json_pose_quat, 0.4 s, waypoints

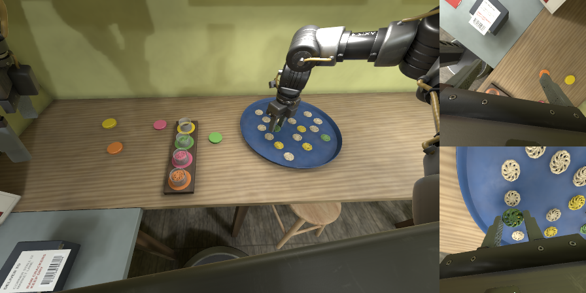R 552 -299 86, 0 0 -100, 42 -91 0, 39. L 383 305 327, -11 28 -95, 93 36 0, 110. Base. Head -9 52. Camera 125 -12 545, 61 -9 -78, -15 -99 0
{"right": {"position": [0.552, -0.299, 0.086], "rotation": [0.001, 0.976, 0.216, -0.001], "gripper": 0.039}, "left": {"position": [0.383, 0.305, 0.327], "rotation": [0.125, -0.557, -0.816, -0.084], "gripper": 0.110}, "base": [0.000, 0.000, 0.000], "head": [-0.151, 0.900]}

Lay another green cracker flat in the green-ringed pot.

{"right": {"position": [0.563, -0.151, 0.086], "rotation": [-0.001, 0.976, 0.216, -0.001], "gripper": 0.037}}
